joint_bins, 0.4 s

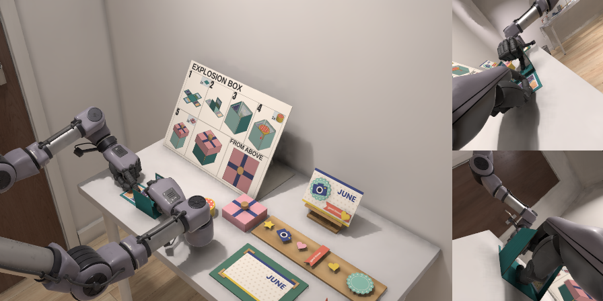R joints 34 5 57 96 -86 -99, 585 -52 42, 20 80 -56, -8 59 81, 11, tips 16 14 120, 21 35 72, 5 43 74, -11 40 67, -27 37 59. L joints 38 -5 64 49 -92 -77, 591 67 -8, 2 -27 -96, -7 96 -27, 0, tips 33 -78 95, 26 -110 122, 5 -40 64, -11 -37 59, -27 -36 55. Torso joints 558. Base. Camera -20 -960 974, 57 57 -59, 70 -72 -1

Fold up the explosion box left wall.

123 124 147 121 132 143 46 128 128 128 128 128 128 128 128 128 128 128 128 128 128 128 128 128 128 128 128 128 0 128 128 128 129 127 127 128 128 128 128 128 128 128 128 128 128 128 128 128
